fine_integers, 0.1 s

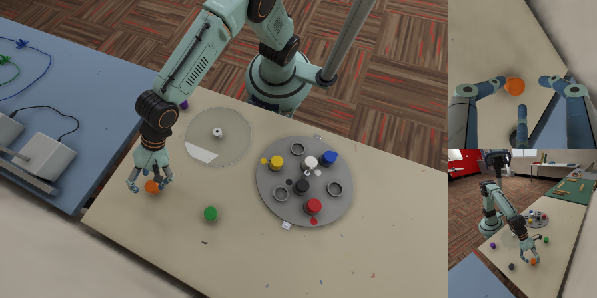R 656 -119 73, 53 -9 -84, 26 -93 27, 63, tips 0 -40 147, 34 20 147, -34 20 146. Base. Camera 692 204 703, -34 -25 -91, -49 87 -6
65648,-11887,7257,28015,4918,7827,6306,0,-3953,14678,3418,1996,14653,-3421,1970,14642,0,0,0

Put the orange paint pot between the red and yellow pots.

65632,-11866,7242,27978,4887,7879,6334,0,-3966,14678,3435,2014,14654,-3439,1989,14643,7,1,0
